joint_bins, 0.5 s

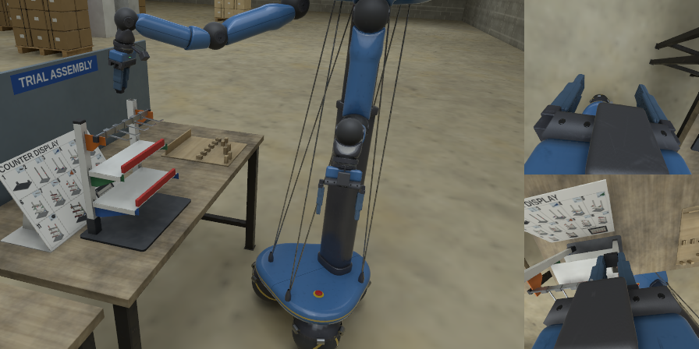R joints -1 66 41 -8 -98 43, 774 -234 1178, 15 -14 -98, -70 -72 0, 24. L joints 45 0 112 0 -92 6, 378 513 962, 24 25 -94, 77 -64 3, 94. Torso joints 787. Base. Camera 1076 1268 1537, -46 -78 -42, -87 49 4

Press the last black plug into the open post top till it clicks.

124 98 187 125 118 130 1 128 128 128 128 128 128 255 128 128 128 128
